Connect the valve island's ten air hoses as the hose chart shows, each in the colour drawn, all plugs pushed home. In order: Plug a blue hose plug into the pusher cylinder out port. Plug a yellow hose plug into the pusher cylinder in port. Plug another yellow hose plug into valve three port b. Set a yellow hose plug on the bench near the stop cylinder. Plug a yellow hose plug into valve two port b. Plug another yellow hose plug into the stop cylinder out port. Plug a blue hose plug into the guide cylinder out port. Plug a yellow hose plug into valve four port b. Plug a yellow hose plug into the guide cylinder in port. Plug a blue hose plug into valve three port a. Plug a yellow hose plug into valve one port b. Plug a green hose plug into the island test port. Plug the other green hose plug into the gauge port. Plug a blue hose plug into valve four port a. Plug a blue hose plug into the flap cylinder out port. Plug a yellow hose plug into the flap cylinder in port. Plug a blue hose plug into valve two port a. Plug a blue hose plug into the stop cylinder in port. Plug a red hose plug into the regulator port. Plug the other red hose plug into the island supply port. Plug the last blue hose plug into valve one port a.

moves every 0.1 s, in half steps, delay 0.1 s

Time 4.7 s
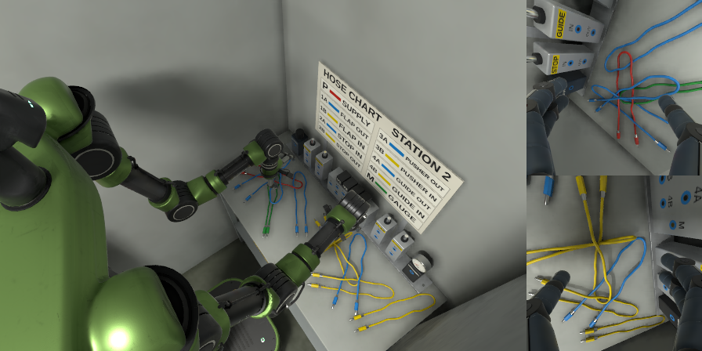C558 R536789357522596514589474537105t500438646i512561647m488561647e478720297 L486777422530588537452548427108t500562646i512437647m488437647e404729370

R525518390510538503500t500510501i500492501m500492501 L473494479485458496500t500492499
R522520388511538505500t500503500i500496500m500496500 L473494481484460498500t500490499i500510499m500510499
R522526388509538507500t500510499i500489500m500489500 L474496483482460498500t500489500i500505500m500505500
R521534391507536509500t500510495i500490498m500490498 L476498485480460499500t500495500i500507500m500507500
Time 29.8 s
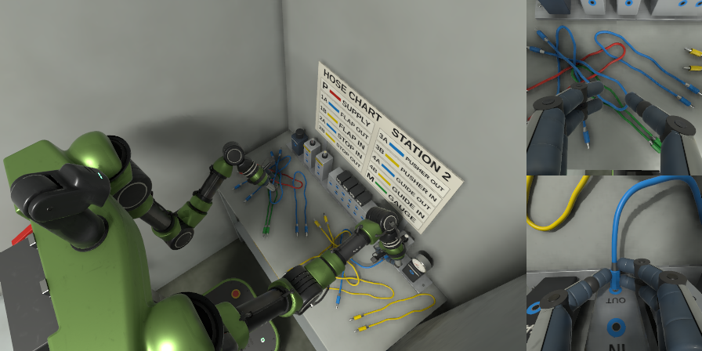C558 R577809346505600504442500581006t500489642i512512645m488512645e496746305 L476786418539588526548504412025t500521645i512479647m488479647e390771363

R502498502
R500498500
R498498498
R496498499
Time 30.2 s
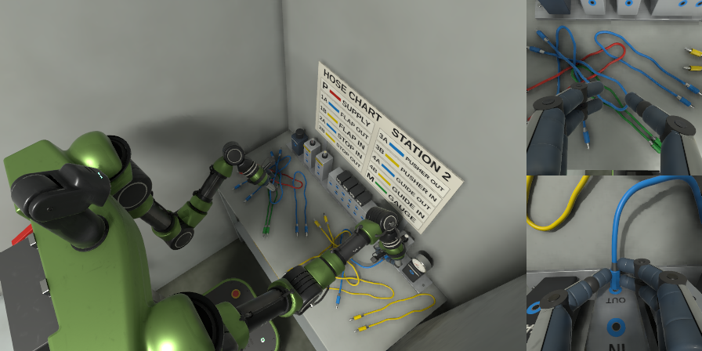C558 R577809346505600504442500581006t500489642i512512645m488512645e496746305 L476786418539588526548504412025t500521645i512479647m488479647e390771363

R496498497
R493498495
hold
hold
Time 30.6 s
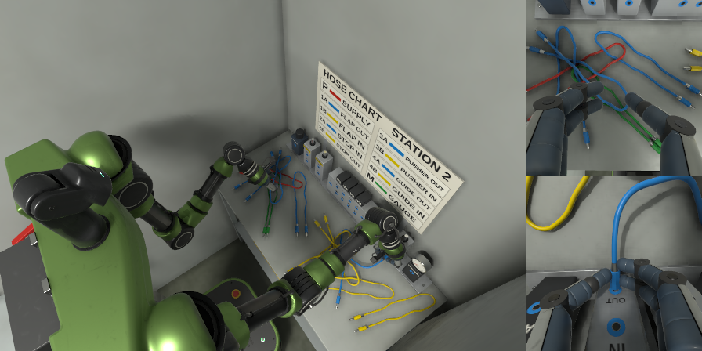C558 R577808346505600504442500581006t500489642i512512645m488512645e495747304 L476786418539588526548504412025t500521645i512479647m488479647e390771363

hold
hold
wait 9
R493500495
hold
